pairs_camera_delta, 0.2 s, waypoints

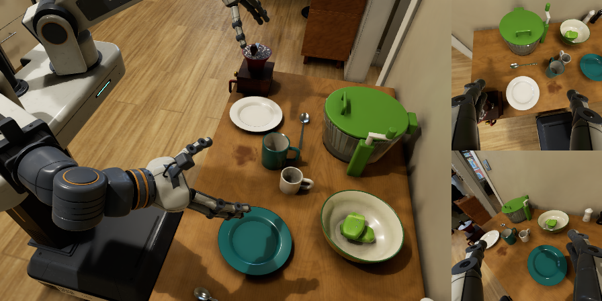R -7 46 578, 76 -7 65, 42 81 -41, 126, tips 0 -75 146, 12 74 147, -12 74 147. L 78 -342 902, 49 73 47, -44 68 -59, 126, tips 0 75 145, 12 -74 147, -12 -74 147. Camera 781, 0 -67 -75

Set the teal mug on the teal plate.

L: thumb thumb_x=+0 thumb_y=-1 thumb_z=+0 index index_x=+0 index_y=+1 index_z=+0 middle middle_x=+0 middle_y=+1 middle_z=+0
